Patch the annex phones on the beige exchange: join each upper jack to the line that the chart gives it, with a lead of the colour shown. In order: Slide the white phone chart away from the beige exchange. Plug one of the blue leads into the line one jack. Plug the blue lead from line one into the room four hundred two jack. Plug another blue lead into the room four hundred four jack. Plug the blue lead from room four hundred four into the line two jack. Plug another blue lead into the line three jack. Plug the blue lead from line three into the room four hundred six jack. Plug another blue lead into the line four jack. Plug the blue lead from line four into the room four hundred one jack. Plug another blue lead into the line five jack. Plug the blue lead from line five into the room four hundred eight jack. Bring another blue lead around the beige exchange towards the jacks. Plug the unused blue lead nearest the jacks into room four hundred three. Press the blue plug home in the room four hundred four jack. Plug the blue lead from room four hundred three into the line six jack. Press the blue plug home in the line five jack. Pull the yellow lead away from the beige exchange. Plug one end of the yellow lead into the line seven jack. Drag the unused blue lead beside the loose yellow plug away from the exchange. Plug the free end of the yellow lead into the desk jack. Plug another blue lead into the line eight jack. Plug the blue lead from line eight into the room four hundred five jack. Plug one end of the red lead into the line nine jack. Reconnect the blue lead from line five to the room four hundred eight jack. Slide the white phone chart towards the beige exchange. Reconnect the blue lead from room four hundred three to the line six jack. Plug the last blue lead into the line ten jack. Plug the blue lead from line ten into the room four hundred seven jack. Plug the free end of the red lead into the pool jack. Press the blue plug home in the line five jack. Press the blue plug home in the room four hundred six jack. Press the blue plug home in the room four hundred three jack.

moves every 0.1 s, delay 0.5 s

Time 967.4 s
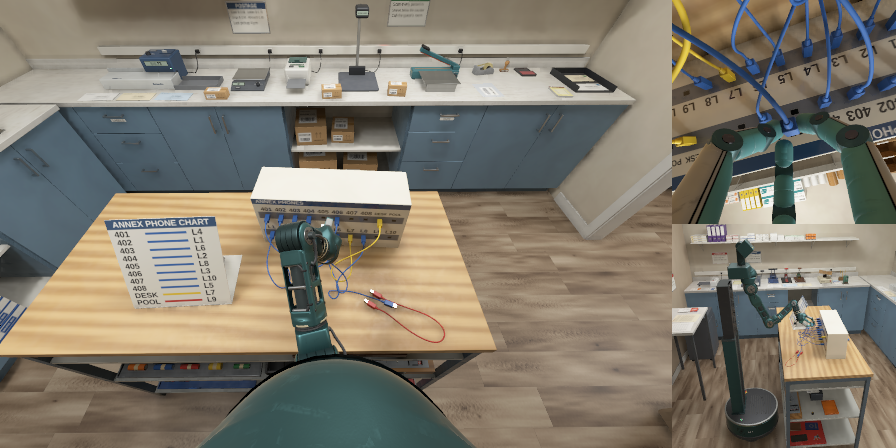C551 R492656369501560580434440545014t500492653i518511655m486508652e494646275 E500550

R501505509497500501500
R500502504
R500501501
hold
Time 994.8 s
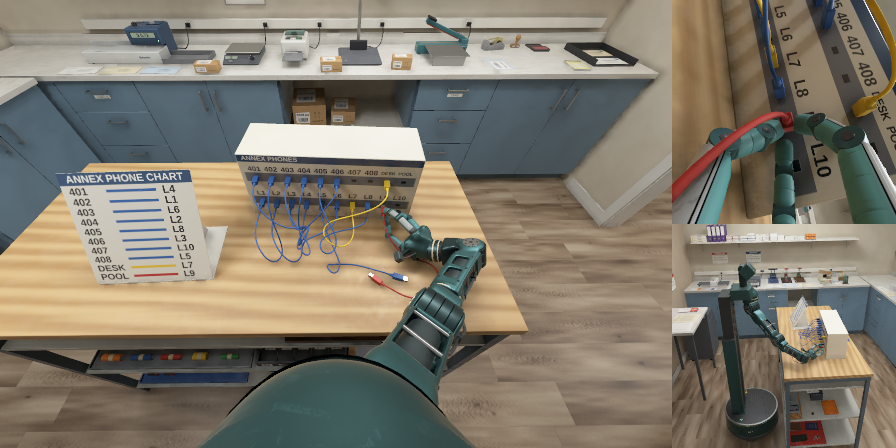C551 R539648379437490577556425536012t500491652i516509655m486508652e545621292 E500550

R500500503
R500501503
R500500502
hold
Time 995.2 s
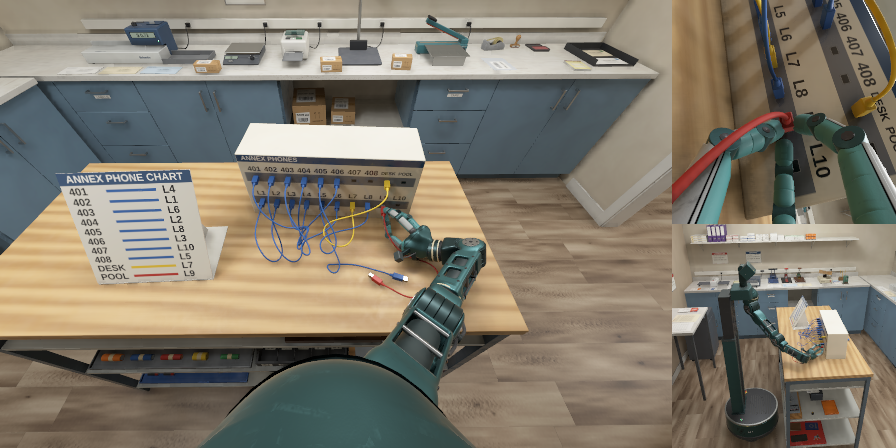C551 R539648379437490577556425535012t500491652i516509655m486508652e545621292 E500550

hold
hold
hold
R500500502
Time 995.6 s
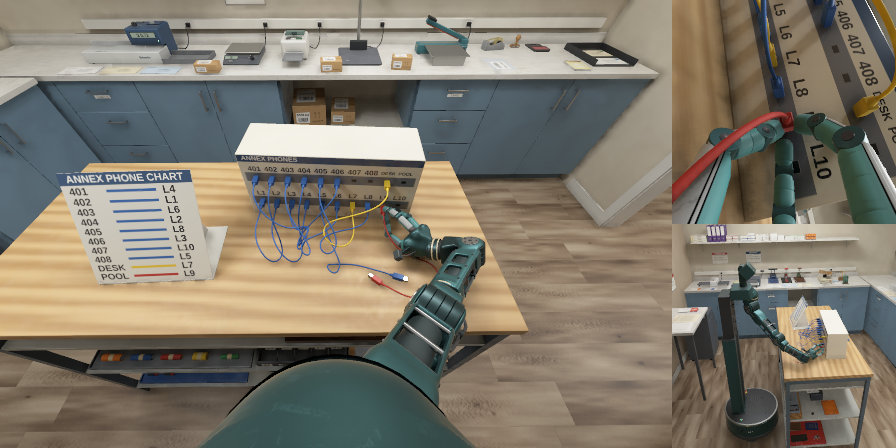C551 R539648380437489577556425535012t500491652i516509655m486508652e545620294 E500550

R500500503
R500500504
R500500504
R500500504
hold
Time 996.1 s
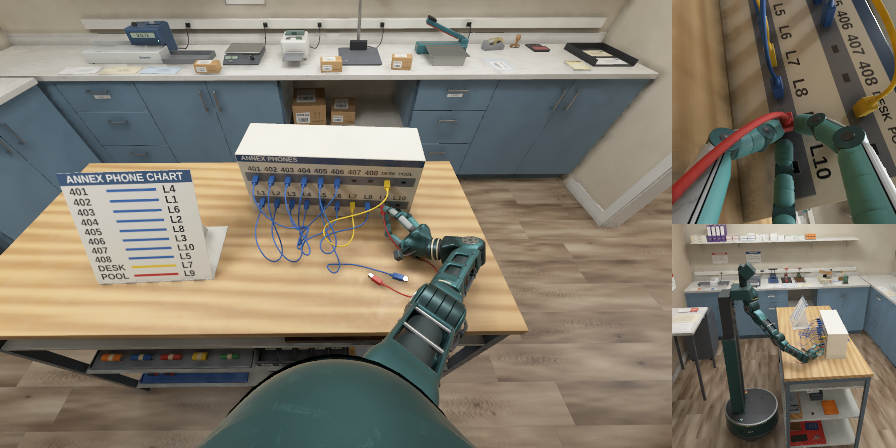C551 R539648380437490577556425535012t500491652i516509655m486508652e545620294 E500550

hold
hold
R498500503
hold
